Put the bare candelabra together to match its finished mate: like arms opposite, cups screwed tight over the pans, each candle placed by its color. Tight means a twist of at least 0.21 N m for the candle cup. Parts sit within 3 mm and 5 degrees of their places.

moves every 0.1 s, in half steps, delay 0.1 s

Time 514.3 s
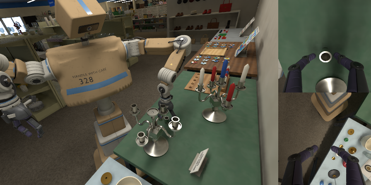C531 R381593344500600500598499480036t500473646i500526646e328513354 L523652409499600500583501444049t500533646i500467647e552550442

hold
L504498502t500495500i500505500
L508498503
Lt500498500i500504500
Lt500490497i500515496
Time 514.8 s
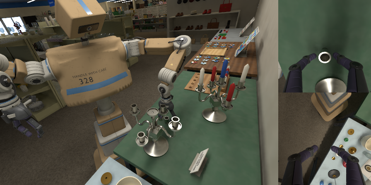C531 R381593344500600500598499480036t500473646i500526646e328513354 L524652409499600500583500444043t500530646i500470647e553550442

Lt500495499i500506499
Lt500500501i500499500
Lt500502502i500497502
Lt500497501i500497501
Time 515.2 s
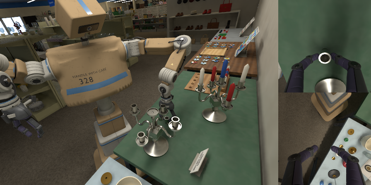C531 R381593344500600500598499480036t500473646i500526646e328513354 L524652409499600500583500444030t500524645i500478645e553550442

Li500499501
Lt500494500
Lt500495500
Lt500495500
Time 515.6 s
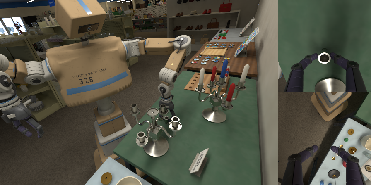C531 R381593344500600500598499480036t500473646i500526646e328513354 L524652409499600500583500444031t500522646i500475647e553550442

Lt500494500
Lt500499500i500501500
Lt500494497i500512496
Lt500488494i500522492
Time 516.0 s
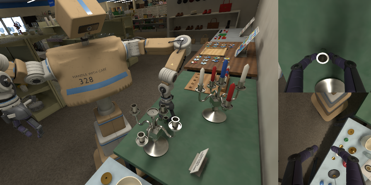C531 R381593344500600500598499480036t500473646i500526646e328513354 L524652409499600500583500444027t500517647i500474647e553550442

Lt500483492i500527489
Li500525491
hold
hold
L499490501
